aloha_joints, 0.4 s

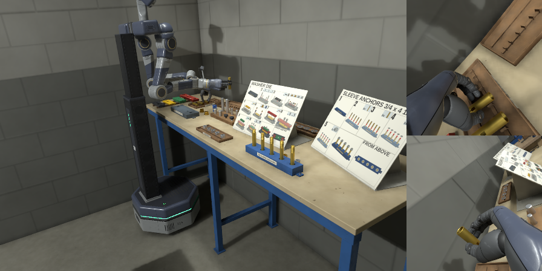R joints -18 -19 6 105 97 50 -9, 472 -290 210, 98 0 -18, 1 -100 5, 14, tips 15 32 125, 23 62 125, 7 61 126, -10 43 56, -22 42 51. L joints -18 8 -21 86 156 67 -144, 454 24 35, 1 13 -99, -100 8 0, 26, tips 15 -26 124, 24 -67 125, 6 -67 125, -10 -40 66, -21 -39 60. Torso joints 745. Base. Camera -629 -1959 595, 43 83 -35, 87 -49 -8
[-0.312, 0.145, -0.362, 1.492, 2.718, 1.163, -2.506, 0.27, 0.015, -0.026, 0.124, 0.024, -0.067, 0.125, 0.006, -0.067, 0.125, -0.010, -0.040, 0.066, -0.021, -0.039, 0.060, -0.314, -0.327, 0.096, 1.832, 1.695, 0.868, -0.165, 0.15, 0.015, 0.032, 0.125, 0.023, 0.062, 0.125, 0.007, 0.061, 0.126, -0.010, 0.043, 0.056, -0.022, 0.042, 0.051, 0.745, 0.000, 0.000, 0.000]

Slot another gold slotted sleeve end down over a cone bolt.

[-0.313, 0.141, -0.363, 1.464, 2.709, 1.134, -2.488, 0.27, 0.015, -0.027, 0.124, 0.024, -0.067, 0.125, 0.006, -0.067, 0.125, -0.010, -0.040, 0.066, -0.021, -0.039, 0.059, -0.314, -0.327, 0.096, 1.832, 1.695, 0.868, -0.165, 0.00, 0.016, 0.042, 0.121, 0.023, 0.056, 0.123, 0.006, 0.057, 0.124, -0.011, 0.043, 0.056, -0.022, 0.042, 0.051, 0.745, 0.000, 0.000, 0.000]
